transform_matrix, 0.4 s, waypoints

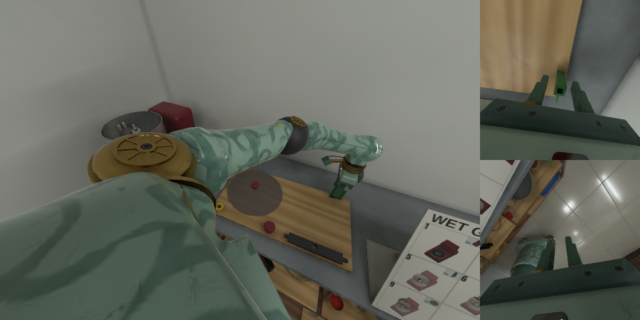R 498 -361 145, 0 0 -100, 10 -100 0, 22. L 631 271 65, 0 0 -100, 81 59 0, 45. Base. Head 64 43. Camera 110 74 599, 32 66 -68, 90 -44 0
right matrix: 0.995 0.095 -0.002 0.498 0.095 -0.995 -0.002 -0.361 -0.003 0.002 -1.000 0.145; gripper: 0.022
left matrix: -0.591 0.807 -0.002 0.631 0.807 0.591 0.003 0.271 0.004 0.000 -1.000 0.065; gripper: 0.045
base: 0.000 0.000 0.000
head: 1.119 0.752

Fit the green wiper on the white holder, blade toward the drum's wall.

right matrix: 0.995 0.095 -0.003 0.498 0.095 -0.995 -0.002 -0.361 -0.003 0.002 -1.000 0.145
left matrix: -0.591 0.807 -0.001 0.631 0.807 0.591 0.002 0.271 0.002 0.001 -1.000 0.065; gripper: 0.000
